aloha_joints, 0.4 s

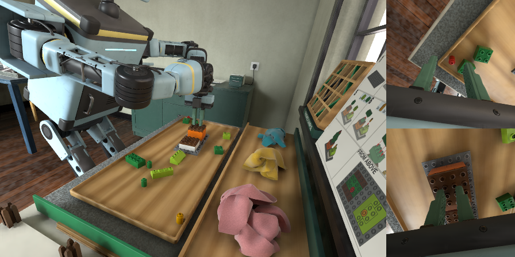R joints 102 -1 -81 80 72 -96 -14, 474 80 81, 0 0 -100, 100 6 0, 18. L joints 122 68 -105 133 83 -81 92, 373 286 94, 0 0 -100, 44 -90 0, 44. Torso joints 386. Base. Camera 721 -639 373, -32 86 -39, 93 37 7
[2.126, 1.183, -1.826, 2.321, 1.449, -1.411, 1.605, 0.40, 1.784, -0.018, -1.413, 1.405, 1.258, -1.676, -0.250, 0.16, 0.386, 0.000, 0.000, 0.000]

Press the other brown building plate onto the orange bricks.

[2.126, 1.182, -1.826, 2.321, 1.448, -1.411, 1.605, 0.40, 1.782, -0.018, -1.414, 1.400, 1.256, -1.673, -0.254, 0.08, 0.386, 0.000, 0.000, 0.000]
